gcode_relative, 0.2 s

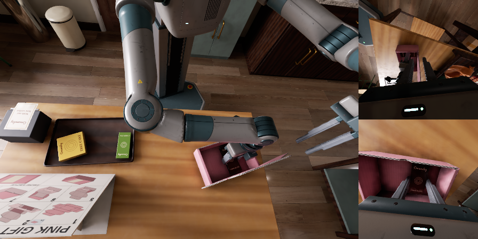R 667 -65 819, 10 -1 -99, 10 100 0, 54. L 730 78 1033, 4 -42 -90, 100 8 0, 30. Base. Camera 683 -393 1482, -36 26 -90, 40 91 11

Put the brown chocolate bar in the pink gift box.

T1 G91 G1 X0.0 Y0.0 Z0.0 A0.0 B0.0 C0.0 S69.4
